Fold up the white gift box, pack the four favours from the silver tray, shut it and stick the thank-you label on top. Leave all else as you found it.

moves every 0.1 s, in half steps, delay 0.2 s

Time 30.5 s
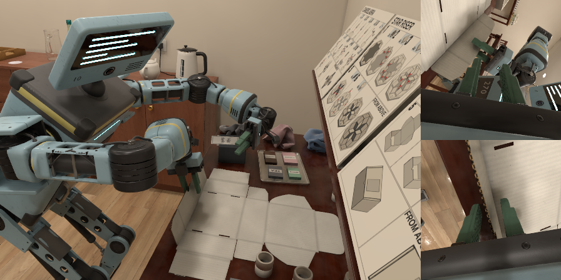C526 R491664478527596494594472480030e462598406 L527639510445522420495403476030e489609586

hold
hold
hold
hold
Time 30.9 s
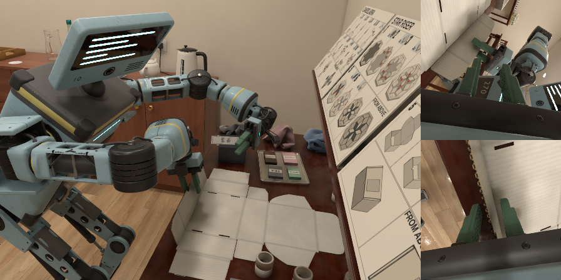C526 R491664478527596494594472480030e462598406 L527639510445522420495403476030e490603584

hold
R497500500 B501500500
R493500502 B504500500
R487500503 B506500500
R485502503e500494503 B508500500
R481500505 Le500494497 B510500500
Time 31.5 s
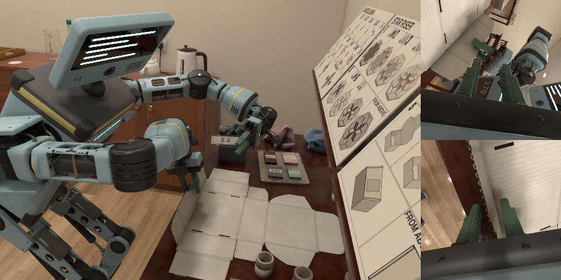C526 R490663478527596494594472480030e463598406 L527639510445522420495403476030e491603584

R476500506 B512500500
R475500505 B514500500
R472504505 B515500500
R471500507 B515500500
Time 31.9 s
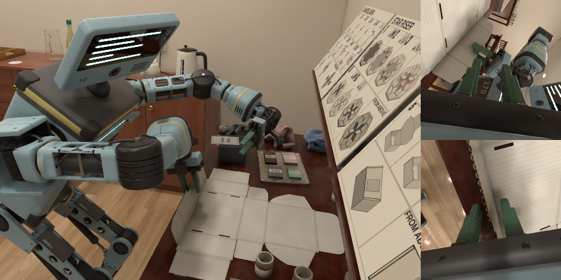C526 R490663479527596494594472480030e467596406 L532638510445523420495403476030e495602583

R470498508 B515500500
R468498507 B515500501
R472500505 B515500501
R472502505 B515500500
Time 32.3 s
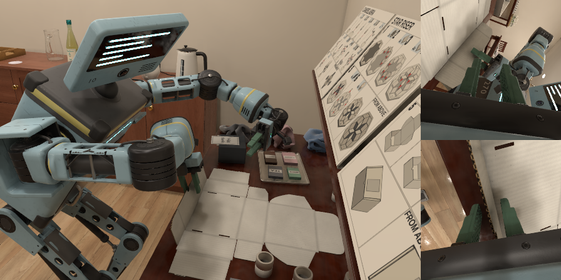C526 R490664479527596494594472480030e473596405 L538639508445522420495403476030e501603581

R475500505 B514500500
R476500506 B512500500
R479500506 B510500500
R482500503 B508500500
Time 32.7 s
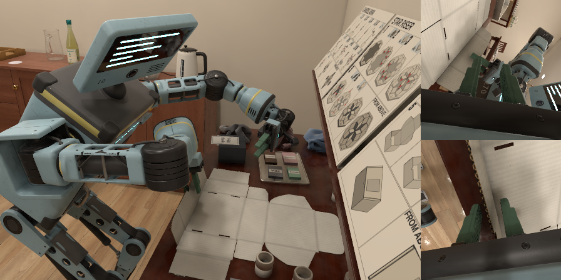C526 R490664478527596494594472480030e480596405 L543639507445522420495403476030e507603580

R489500501 B506500500
R493500502 B504500500
hold
hold
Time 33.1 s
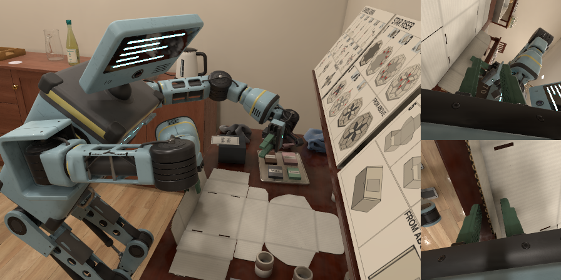C526 R491664478527596494594472480030e484596406 L548639506445522420495403476030e511603579

hold
R500500500500500500470 L500508500
L502520501
L502530504e502528501
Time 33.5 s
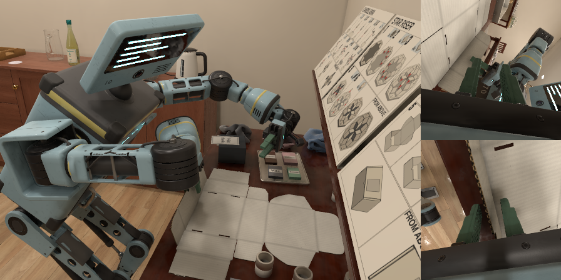C526 R491664479527596494594472480030e484596406 L548639506445522420495403476030e511603579

L502534504
L503534505
L502532504
L502528504
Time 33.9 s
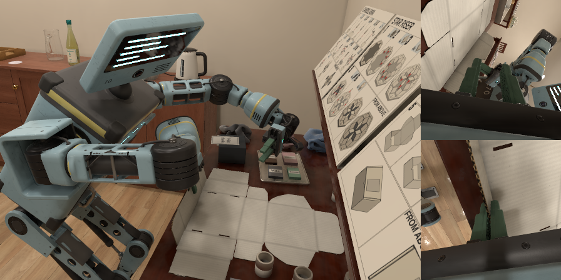C526 R491664479527596494594472480003e484596406 L548644507445522420495403476030e511607579

L500522503
L500512503
hold
hold
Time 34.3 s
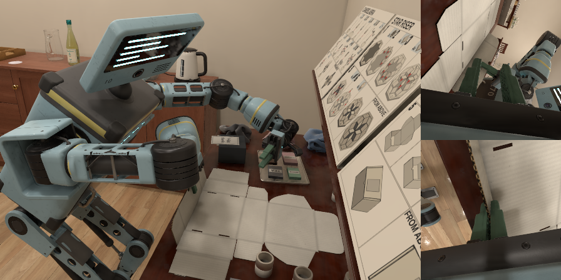C526 R491664479527596494594472480002e484596406 L549650508445522420495403476030e512611578

hold
R498496499503500500500
R498490499506500499500
R497484500508500499500
R493482499510500498500
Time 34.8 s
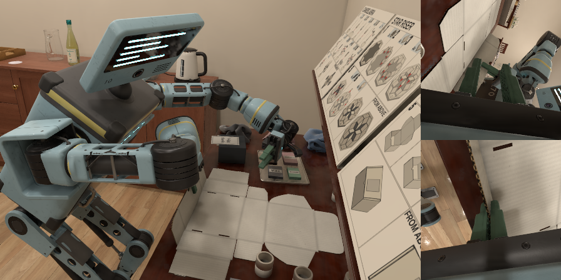C526 R491664479527596494594472480002e484596406 L549651508445522420495403476030e512611578

R491482498510500498500
R493480499510500498500
R493478499513500497500
R494478498513500497500
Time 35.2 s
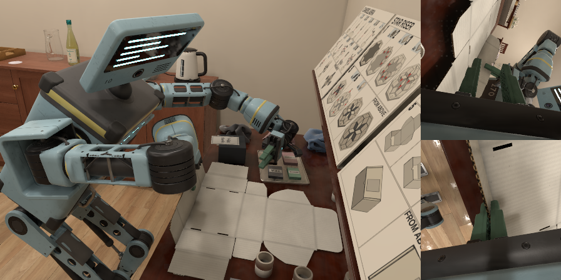C526 R489660478528596500594472478002e483595401 L549651508445522420495403476030e512611578

R493478496513500497500
R494480498513500497500
R496484499511500499500
R496486499510500498500
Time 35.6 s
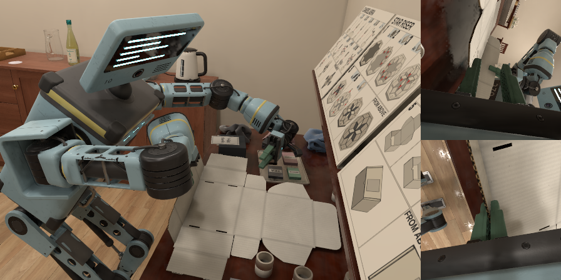C526 R488655478530595509593473476002e480594396 L549651508445522420495403476030e512611578

R494488498510500498500
R496488499508502499500
R497492500506502499500
hold
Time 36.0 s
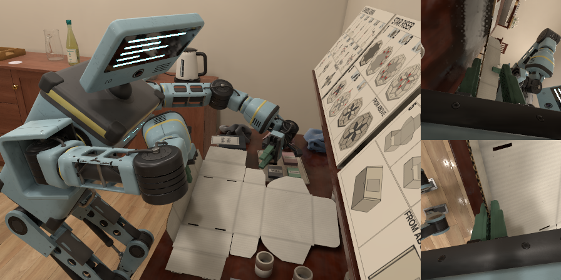C526 R487652477532594515593473475002e478594392 L549651508445522420495403476030e512611578

hold
L496506489
L492510478
L490512468
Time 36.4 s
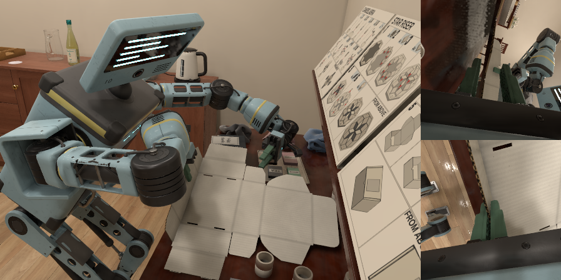C526 R486651477532593517592473473002e478594391 L549651508445522420495403476030e512611578

L491512464
L491512458
L492510454
L491512451
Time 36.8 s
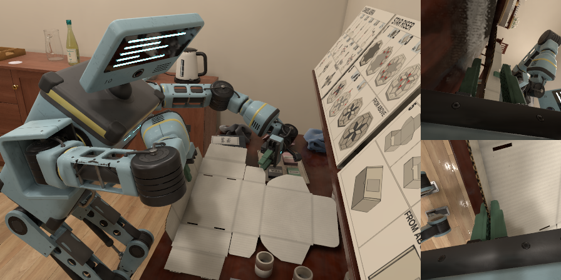C526 R486651477532593517592473473002e478594391 L547653502445522420495403476030e512612576

L490514453
L490512455e506500477
R500500500500500500500 L491508461
R500500500 L493508468
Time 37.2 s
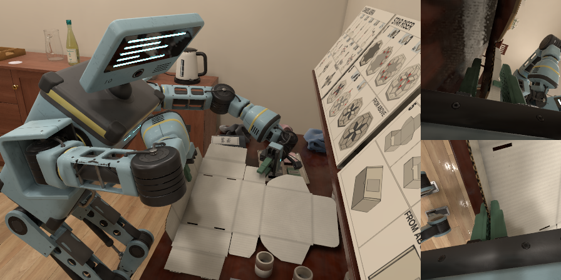C526 R486651477532593517592473473002e478594391 L545656491445522420495403476030e514614571

L495506475
L495508481
L499504486
L501502493
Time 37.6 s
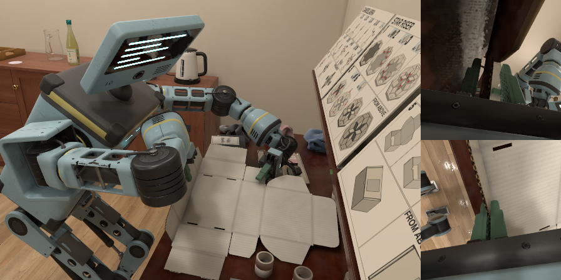C526 R486651477532593516592473473002e478595391 L543657484445522420495403476030e515615567

hold
hold
L500500500500500500470
hold
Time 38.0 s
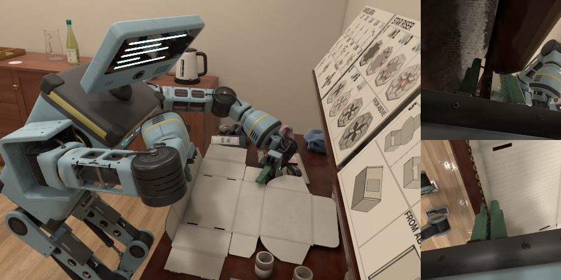C526 R486651477532593516592473473002e478595391 L543658482445522420495403476030e515615566

hold
hold
hold
hold
